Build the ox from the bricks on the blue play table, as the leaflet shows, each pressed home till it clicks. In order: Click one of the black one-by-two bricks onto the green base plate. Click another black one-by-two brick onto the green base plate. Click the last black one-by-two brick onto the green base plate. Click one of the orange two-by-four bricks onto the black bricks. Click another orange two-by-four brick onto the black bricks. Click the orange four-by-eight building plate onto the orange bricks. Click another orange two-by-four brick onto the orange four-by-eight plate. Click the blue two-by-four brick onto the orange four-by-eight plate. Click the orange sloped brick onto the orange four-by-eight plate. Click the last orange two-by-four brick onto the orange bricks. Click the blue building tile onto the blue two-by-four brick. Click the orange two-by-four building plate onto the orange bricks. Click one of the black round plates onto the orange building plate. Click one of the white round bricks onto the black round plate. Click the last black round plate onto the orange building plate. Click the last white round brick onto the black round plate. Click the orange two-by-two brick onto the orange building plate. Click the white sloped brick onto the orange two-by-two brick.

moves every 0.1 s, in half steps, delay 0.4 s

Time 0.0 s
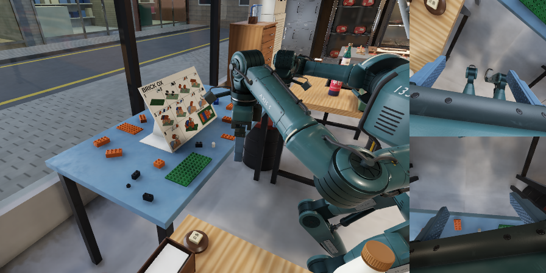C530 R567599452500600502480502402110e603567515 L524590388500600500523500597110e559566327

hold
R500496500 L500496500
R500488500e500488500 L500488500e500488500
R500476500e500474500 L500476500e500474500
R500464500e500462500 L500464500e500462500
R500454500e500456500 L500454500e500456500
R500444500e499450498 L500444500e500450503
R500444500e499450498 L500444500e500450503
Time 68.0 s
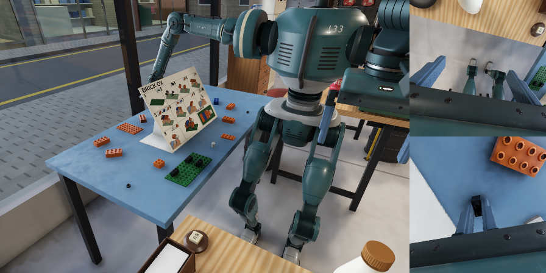C530 R441643545502600500420502560015e475526529 L565560337500600500415500553110e634536351

hold
Re514502517
Re513506520
Re515504519
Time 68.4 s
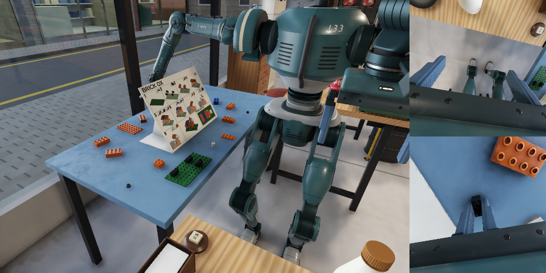C530 R441643545502600499420502560015e477526531 L565560337500600500415500553110e634536351

Re514506517
Re515508519
Re516510520
Re518508519
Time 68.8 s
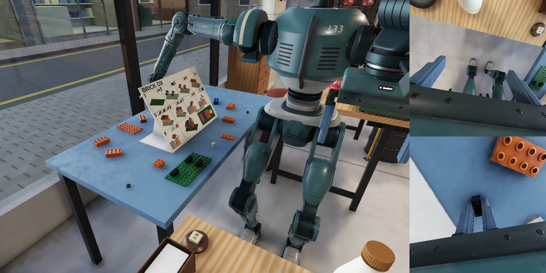C530 R441643545502600499420502560015e480527536 L565560337500600500415500553110e634536351

Re518510519
Re520512522
Re523512523
Re522514521
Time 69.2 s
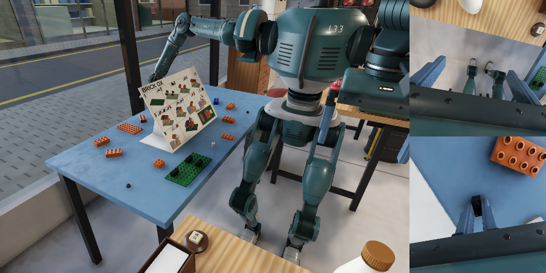C530 R441643545502600499420502560015e482528539 L565560337500600500415500553110e634536351

R497490502
R494474505
R489450509
R486428511
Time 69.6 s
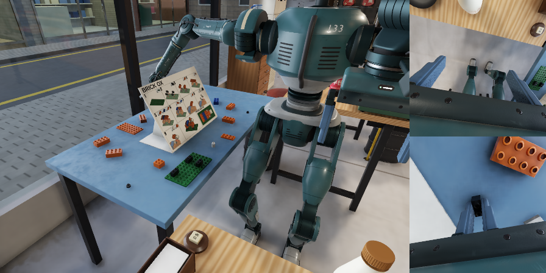C530 R441643545502600499420502560015e488532544 L565560337500600500415500553110e634536351

R485414510e534466524
R485408507
R490406500498500501500
R493406495
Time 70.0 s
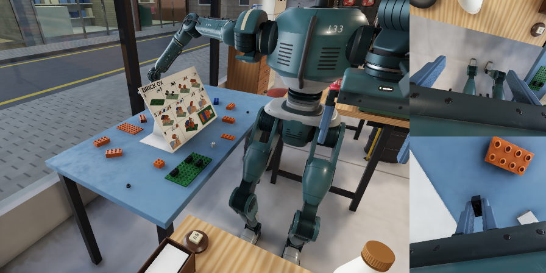C530 R439635546502600499420502560014e490529546 L565560337500600500415500553110e634536351

R494404489
R496404488
R496402488e526468505
R494400489
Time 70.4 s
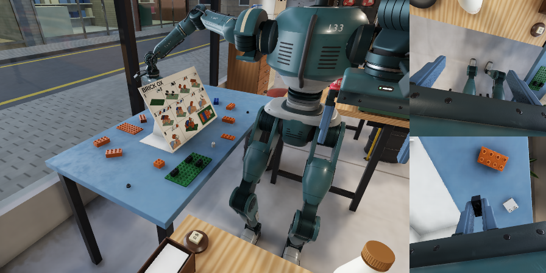C530 R437613547501600499420501560014e499519551 L565560337500600500415500553110e634536351

R495402491
R497404490
R498412478e514480502
R503420465
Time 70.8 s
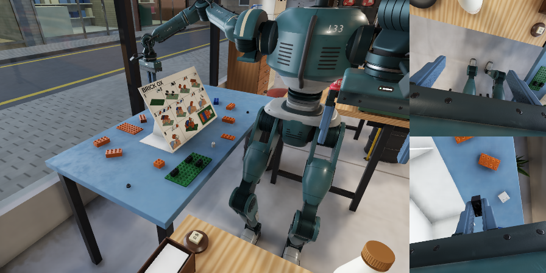C530 R436595545501600499420501560014e503513552 L565560337500600500415500553110e634536351

R509446440499498498500
R517474418e501486494
R520492406500498500500
R520498403500496500500
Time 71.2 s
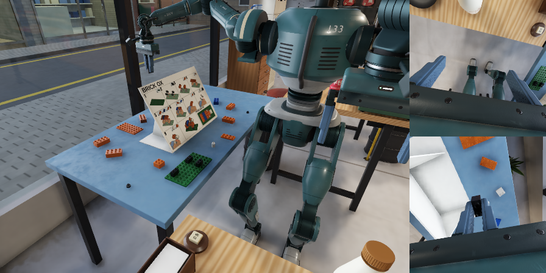C530 R435575542501600499420502560014e507507552 L565560337500600500415500553110e633536351

R519498404
R519498404499496498500
R519500404
R520502403
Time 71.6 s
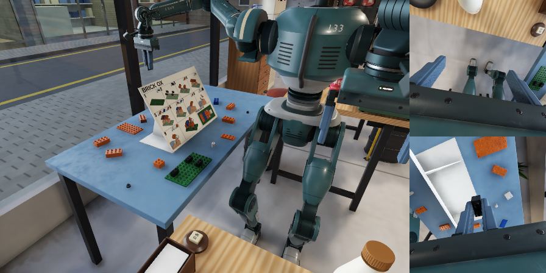C530 R439570522501600499419501559014e507502550 L565560337500600500415500553110e634536351

R523504403498498501500e468510482
R527506405498496501500
R531516410
R535528414500498500500
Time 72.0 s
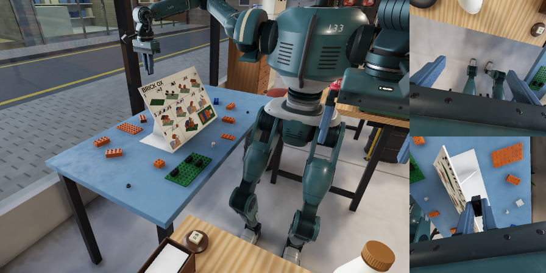C530 R443569505502600499418502557014e503502548 L565560337500600500415500553110e634536351

R538538419499496498500
R541542422
R542544421500498500500
R542544421500498500500
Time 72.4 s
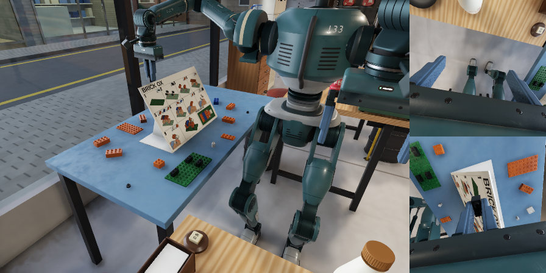C530 R450573483501600499417501556014e493504542 L565560337500600500415500553110e633536351

R541544422
R541544425498498501500
R543546426
R543546426500498500500
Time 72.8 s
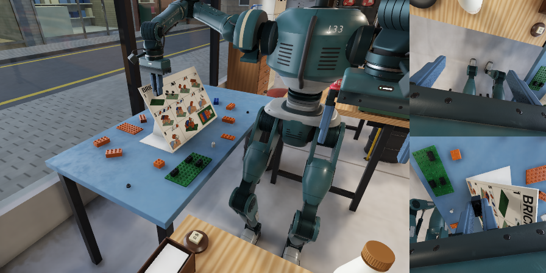C530 R457581468502600500416502554014e486509537 L565560337500600500415500553110e633536351

R542546424
R540546421500498500500e470610429
R540546421498496501500
R539546424
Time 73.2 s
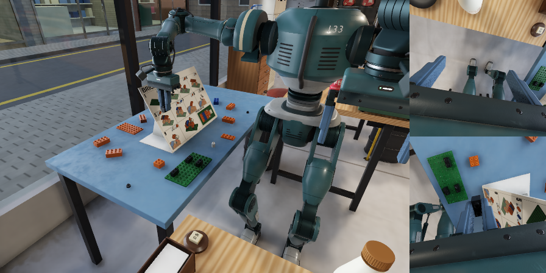C530 R468592450502600499415502553014e472530525 L565560337500600500415500553110e633536351

R539552429500498500500
R535560434
R528572445
R521582458
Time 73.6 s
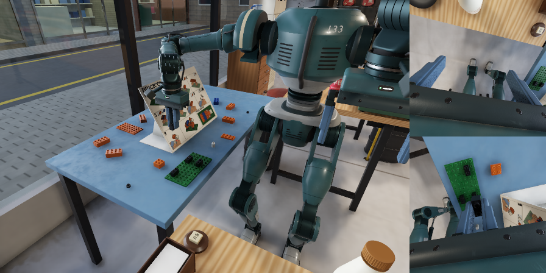C530 R476601434502600499414502551014e468551509 L565560337500600500415500553110e633536351

R516590472
R514592482
R507584489
R502568493
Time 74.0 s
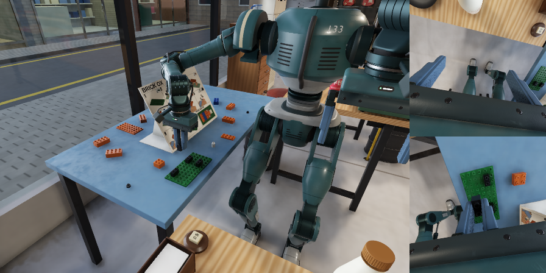C530 R482616422502600500414502551014e470565496 L565560337500600500415500553110e634536351

R500548497
R499530498
R500516500
hold
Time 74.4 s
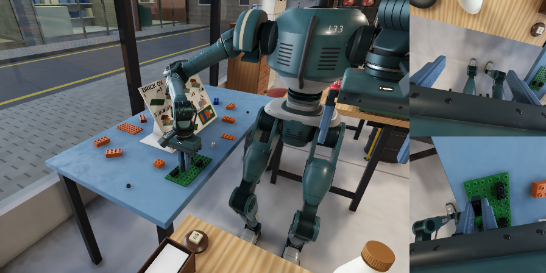C530 R484632420502600500414502551014e472571493 L565560337500600500415500553110e634536351

hold
hold
R500502500
R498504501
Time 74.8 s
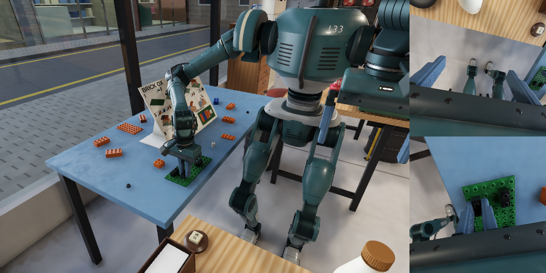C530 R484638419502600499414502551014e474574493 L565560337500600500415500553110e634536351

R498504501
R498504501
R500506500
hold
R500504500
R500502500
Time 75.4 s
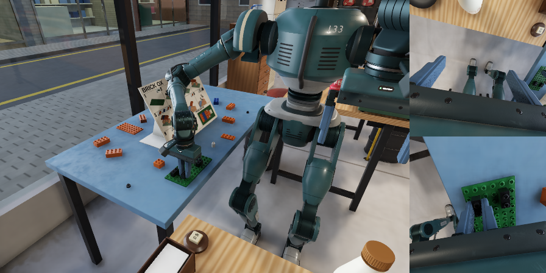C530 R483638419502600499414502551014e474574493 L565560337500600500415500553110e634536351

hold
hold
hold
R500502500
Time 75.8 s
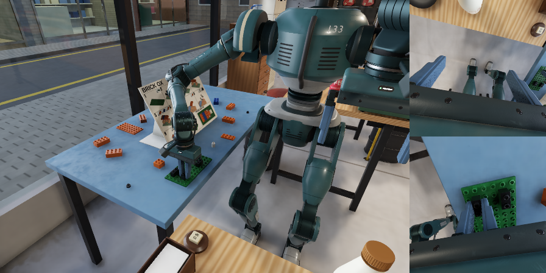C530 R483639419502600499414502551014e474574493 L565560337500600500415500553110e634536351

hold
R500504500
hold
hold
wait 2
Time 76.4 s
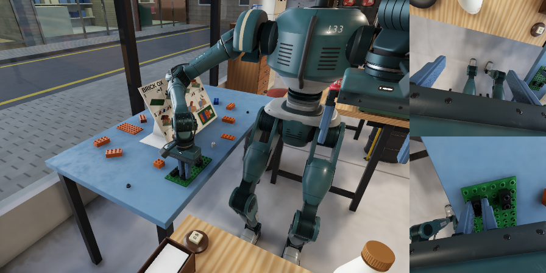C530 R483640419502600499414502551014e474574493 L565560337500600500415500553110e634536351

R502502499
hold
R500504500
R500504500
R500506500
R500508500
R500510500
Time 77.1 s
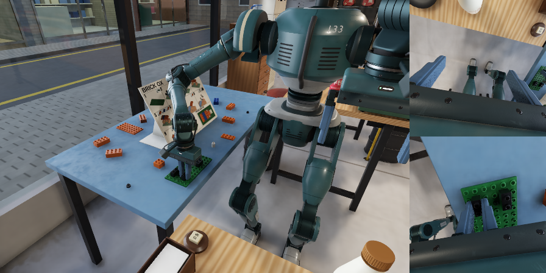C530 R484640419502600499414502551014e475575493 L565560337500600500415500553110e633536351

R500510500
R502512499
R500514500
R500516500
R500518500
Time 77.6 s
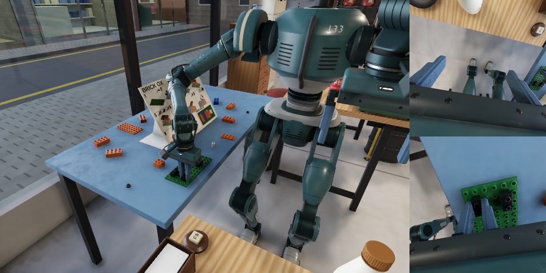C530 R484641419502600499414502551014e475575492 L565560337499600500415500553110e634536351

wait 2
R501514502
R501510502
R501506502
R501502502
R500500500
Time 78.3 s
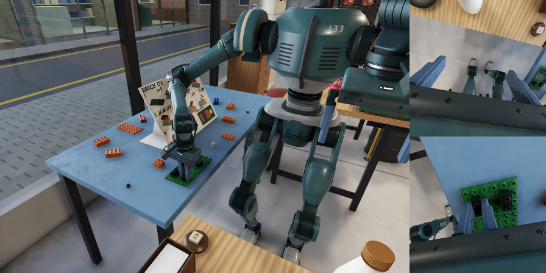C530 R484641419502600499414502551014e475575492 L565560337499600500415500553110e634536351

R500496500
hold
hold
hold
hold
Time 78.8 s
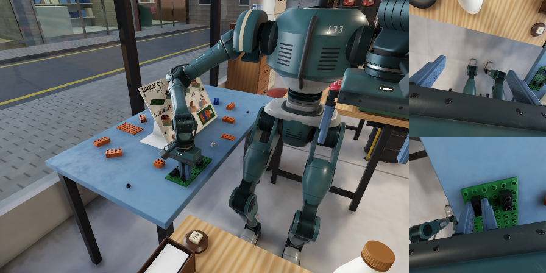C530 R484641419502600499414502551014e475575493 L565560337500600500415500553110e634536351

R498502501500500500516
hold
R500502500
hold
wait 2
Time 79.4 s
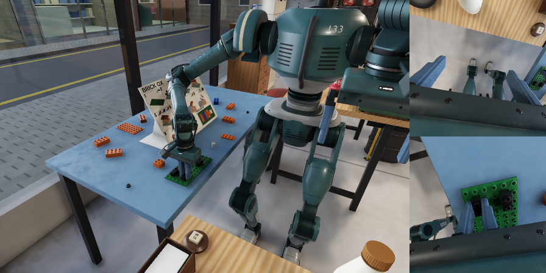C530 R483641419502600499414502551021e475575493 L565560337500600500415500553110e633536351

R500486500
R500468500
R500444503
R501426504502500499504
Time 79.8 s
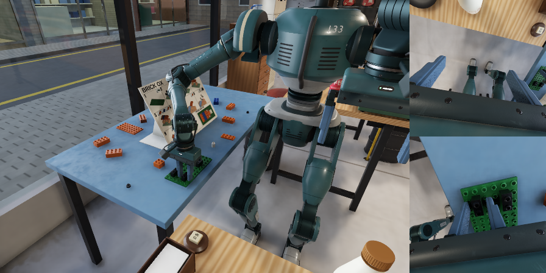C530 R484641419502600499414502551030e475575493 L565560337500600500415500553110e633536351

R496412508
R488406514502502499500
R479410529502504499500
R475416540500506500507
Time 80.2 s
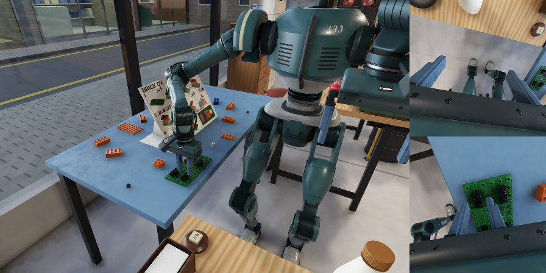C530 R484632420501600499414502551032e473572493 L565560337500600500415500553110e633536351

R470424549500508500500
R469426555502508499505
R468428556502508499500
R466426554500508500505
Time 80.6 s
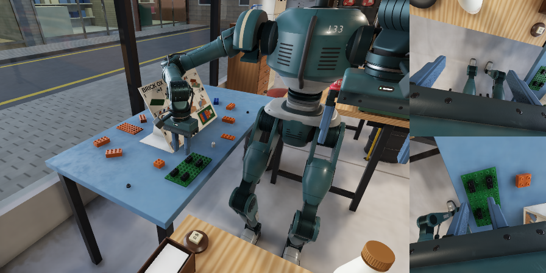C530 R480611425502600499415502553041e469561499 L565560337500600500415500553110e634536351

R464426551500508500500
R462426552500510500505
R463426554502510499500
R466430557502508499505
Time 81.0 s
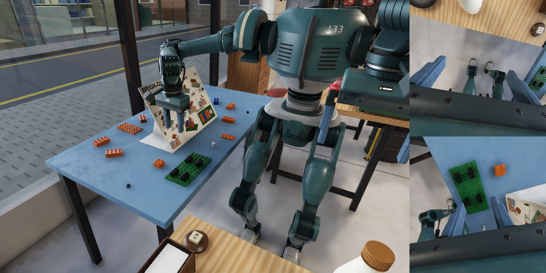C530 R474597435502600499418502557051e468551508 L565560337500600500415500553110e634536351

R465440566500510500500
R462452575500512500504
R461470584500512500500
R459484588500512500504
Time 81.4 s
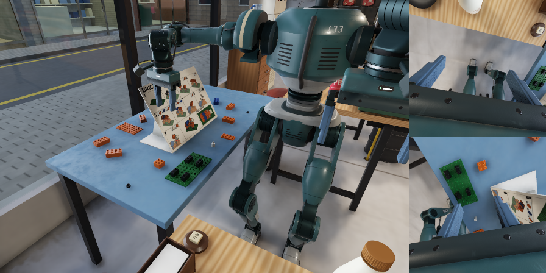C530 R466582446502600499422502563061e470536520 L565560337500600500415500553110e634536351

R457492592500514500500
R457494592500514500504
R457496592502514499500
R460496592502514499503e543480530
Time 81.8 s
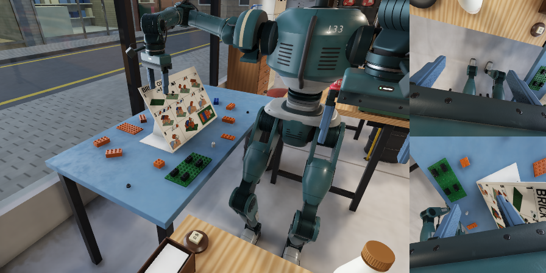C530 R458573465502600499428502570070e483514535 L565560337499600500415500553110e634536351

R460496592501514502500
R459496593501512502503
R460498592500514500500
R461500589500514500500
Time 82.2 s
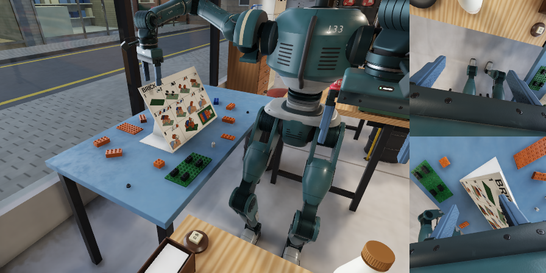C530 R449572484503600499436503577077e493506543 L565560337499600500415500553110e634536351

R459502590501514502500
R459504590503516500503
R457506592502516499500
R455506589500516500500e492518503
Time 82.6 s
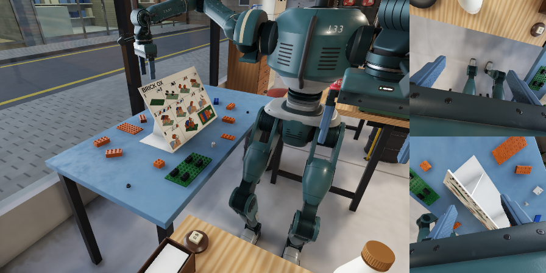C530 R441571501502600498443503582080e499504546 L565560337499600500415500553110e634536351

R454508587501516502500
R453510583501516502500
R459510570501514502500
R466508557500512500504
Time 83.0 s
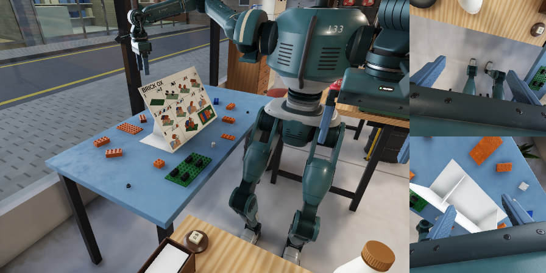C530 R431572523502600498454503589083e500505547 L565560337499600500415500553110e634536351

R476504544502510499500
R485502530
R494500515501502502497
R498500504
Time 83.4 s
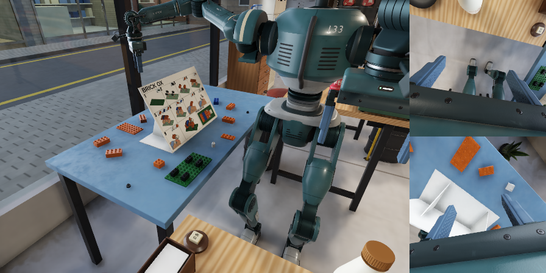C530 R423574538502600498463503593085e496509546 L565560337499600500415500553110e634536351

hold
hold
hold
hold
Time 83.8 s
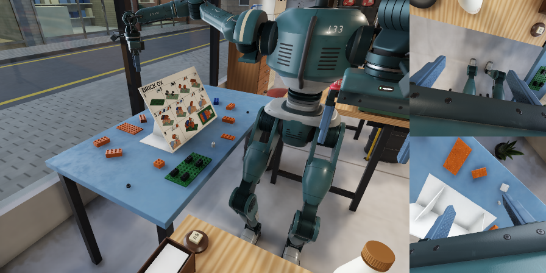C530 R421574542502600498466502594084e494511545 L565560337500600500415500553110e633536351

hold
Re498488494
Re496478488
R500500500
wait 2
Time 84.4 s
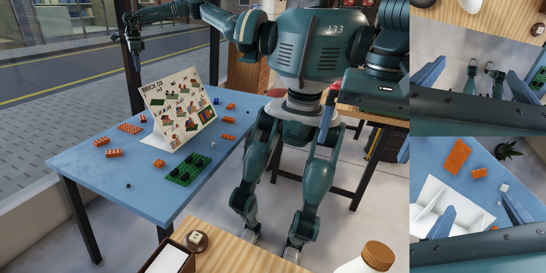C530 R421574542501600498466502594084e494511545 L565560337500600500415500553110e633536351

R498512501
R498528501
R494550502
R492568503
R492582503
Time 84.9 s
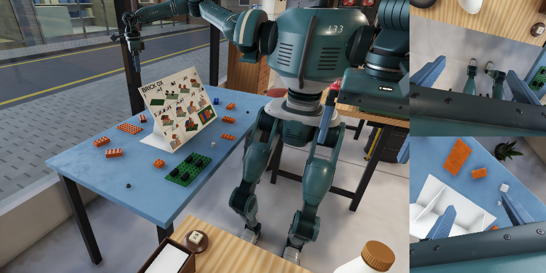C530 R421574542501600498466502594084e494508544 L565560337500600500415500553110e633536351

R495588504
R497590502
R497590502
R497588500
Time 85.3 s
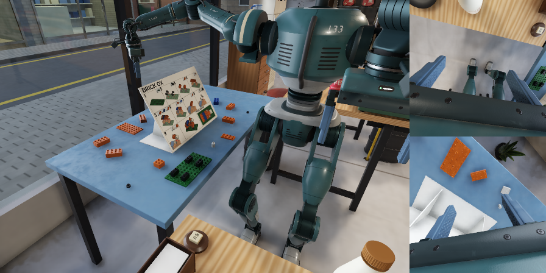C530 R420586542502600498466502594084e490513543 L565560337500600500415500553110e634536351

R497586500
R497588500
R497588502
R498576501
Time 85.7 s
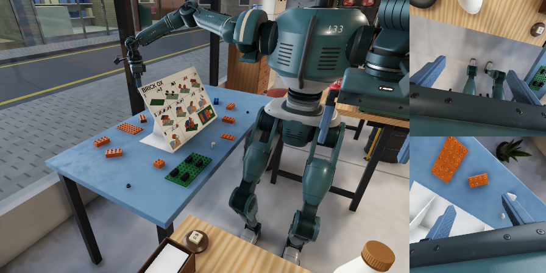C530 R419605543502600498466503594084e485521540 L565560337499600500415500553110e634536351

R498562501
R500544500
R500528500
R501514502
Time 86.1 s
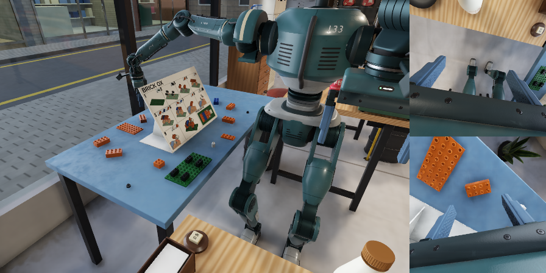C530 R418622543502600498466503594084e480528535 L565560337499600500415500553110e634536351

hold
hold
hold
R502506499500500500503
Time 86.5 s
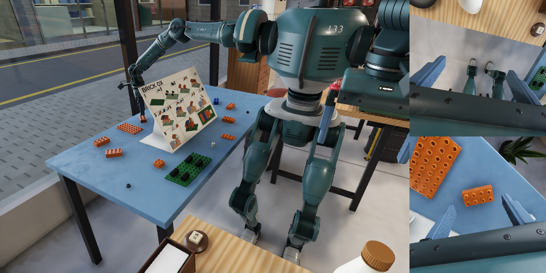C530 R418632543502600498466502594084e476533530 L565560337500600500415500553110e634536351

R503516500500500500493
R503528500
R503534500
R502536499
R500532500
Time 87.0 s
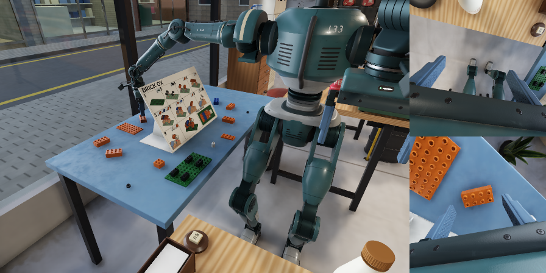C530 R418633543501600498466502594087e475534530 L565560337500600500415500553110e634536351

R500524500
R500516500
R501508502
hold
